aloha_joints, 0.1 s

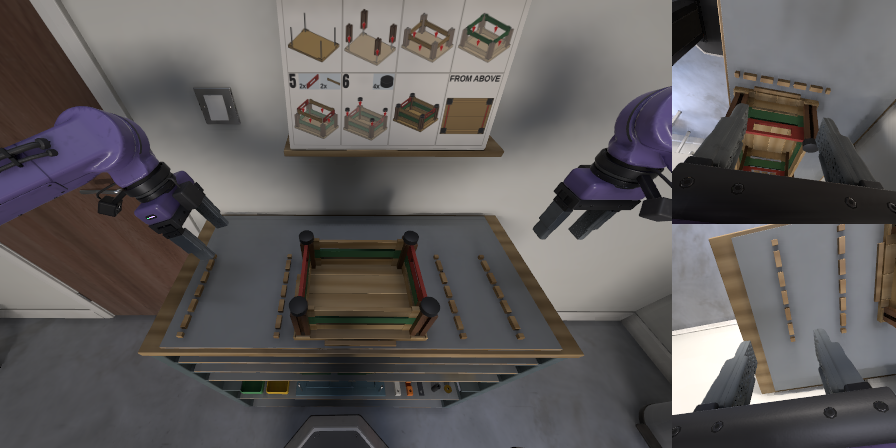R joints 147 78 55 102 -22 -139 77, 431 -428 253, 0 0 -100, 2 100 0, 59. L joints 139 67 57 112 -22 -100 -20, 439 234 234, -1 -35 -94, 100 -2 0, 70. Torso joints 755. Base. Camera 130 -1 592, 69 -1 -72, -1 -100 0
[2.425, 1.162, 1.003, 1.949, -0.385, -1.746, -0.341, 0.75, 2.560, 1.367, 0.959, 1.784, -0.387, -2.420, 1.346, 0.63, 0.755, 0.000, 0.000, 0.000]

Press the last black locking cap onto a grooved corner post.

done
